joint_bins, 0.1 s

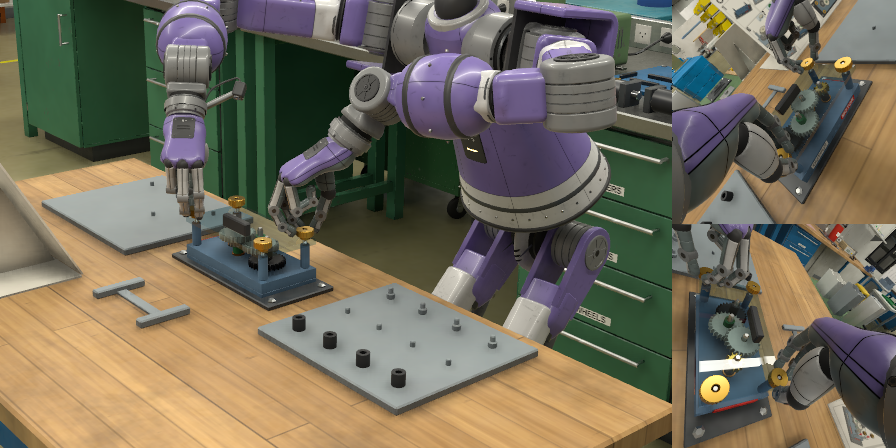R joints 130 44 -109 100 93 -41 4, 554 -89 93, 1 -1 -100, 62 78 0, 17, tips 12 30 124, 26 65 125, 5 59 124, -10 43 56. L joints 127 51 -103 127 60 -58 57, 469 82 94, 0 -1 -100, -87 50 0, 13, tips 17 -34 124, 22 -54 122, 6 -68 125, -10 -43 56. Torso joints 403. Base. Camera 1408 1311 662, -59 -73 -34, -78 63 1

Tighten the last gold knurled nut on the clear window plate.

120 126 138 116 149 117 87 52 128 127 128 128 129 128 128 128 128 128 128 128 128 127 128 128 127 126 132 35 128 129 128 128 127 128 128 127 128 128 128 128 128 128 128 128
